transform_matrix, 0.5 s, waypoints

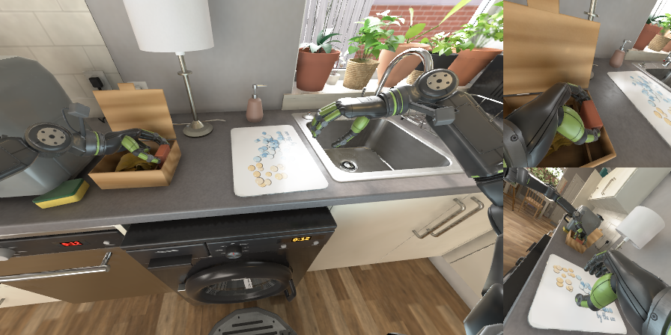R 468 -249 144, 10 45 -89, 19 87 47, 51, tips 15 14 124, 21 80 125, 4 80 125, -13 80 121, -28 83 109. L 555 230 72, -1 -74 -67, -100 4 -2, 58, tips 15 -10 124, 24 -83 125, 6 -83 125, -10 -43 56, -22 -42 51. Base. Head -6 42. Camera 105 -9 387, 74 -8 -67, -11 -99 0
right matrix: -0.977 0.188 0.100 0.468 0.213 0.865 0.454 -0.249 -0.001 0.465 -0.885 0.144; gripper: 0.051; thumb: 0.015 0.014 0.124; index: 0.021 0.080 0.125; middle: 0.004 0.080 0.125; ring: -0.013 0.080 0.121; little: -0.028 0.083 0.109
left matrix: -0.040 -0.999 -0.014 0.555 -0.669 0.037 -0.742 0.230 0.742 -0.021 -0.670 0.072; gripper: 0.058; thumb: 0.015 -0.010 0.124; index: 0.024 -0.083 0.125; middle: 0.006 -0.083 0.125; ring: -0.010 -0.043 0.056; little: -0.022 -0.042 0.051
base: 0.000 0.000 0.000
head: -0.107 0.731

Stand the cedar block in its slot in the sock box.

right matrix: -0.977 0.188 0.100 0.468 0.213 0.865 0.455 -0.249 -0.001 0.466 -0.885 0.144; middle: 0.004 0.079 0.125; little: -0.028 0.082 0.109
left matrix: -0.039 -0.999 -0.015 0.554 -0.670 0.037 -0.742 0.231 0.742 -0.019 -0.670 0.061; gripper: 0.044; thumb: 0.016 -0.025 0.123; index: 0.023 -0.077 0.125; middle: 0.006 -0.074 0.124; little: -0.021 -0.042 0.051
